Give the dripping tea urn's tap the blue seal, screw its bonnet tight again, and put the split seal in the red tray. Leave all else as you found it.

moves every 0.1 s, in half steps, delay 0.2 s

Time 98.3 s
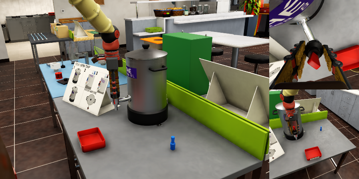C521 R466605519500600500527500404042e422471448

R501496497499382498500
R499496498499384498500
R499496498499384498500
R499496498499382498500
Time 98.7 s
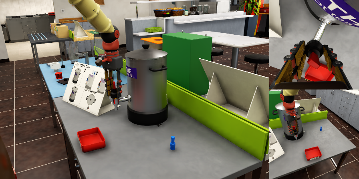C521 R466605519499600500589501455042e422471448

R499496498500382496500
R499496498500382496500
R499496498500382496500
R499496498500388496514
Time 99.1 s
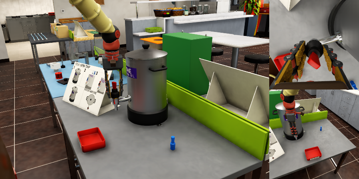C521 R467605519499600500593501536042e423471448

R499496498500414496512
R499494498502444496500
R499494498502472496500
hold
